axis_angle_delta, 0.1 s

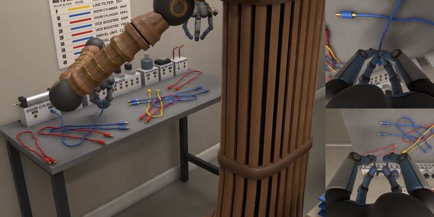R 570 -367 275, 11 1 -99, 70 71 8, 33, tips 0 -26 178, 26 0 179, 0 26 179, -26 0 179. L 622 195 65, 16 -12 -98, -13 98 -14, 1, tips 0 11 179, 13 -2 179, 3 -10 174, -11 2 174. Base. Camera -836 1109 766, 69 -60 -40, -67 -74 -4

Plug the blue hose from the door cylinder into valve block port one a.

right position: 0.0 0.0 0.0; gripper: 3.3; thumb: 0.0 0.0 0.0; index: 0.0 0.0 0.0; middle: 0.0 0.0 0.0; ring: 0.0 0.0 0.0
left position: 0.8 -2.5 0.0; rotation: -0.05 -0.11 0.99 11.6; gripper: 0.0; thumb: 0.0 -2.7 -2.0; index: -4.1 0.2 -3.2; middle: -0.2 2.7 -2.1; ring: 2.7 -0.2 -2.1
base: 0.0 0.0 0.0
